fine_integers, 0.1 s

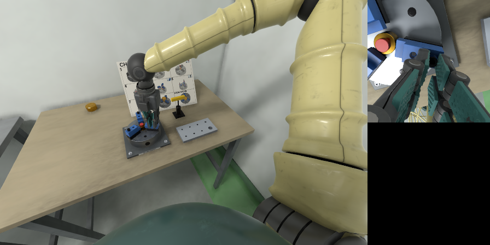R 568 -55 124, -1 0 -100, -52 -85 0, 11. Base. Head -21 44. Camera 127 -30 522, 67 -26 -69, -36 -93 0
56774,-5546,12395,-30216,8548,89,1086,0,0,0,-3635,7645

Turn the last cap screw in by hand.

57317,-5033,12276,-27312,15481,-49,0,-7,9,-1,-3609,7645
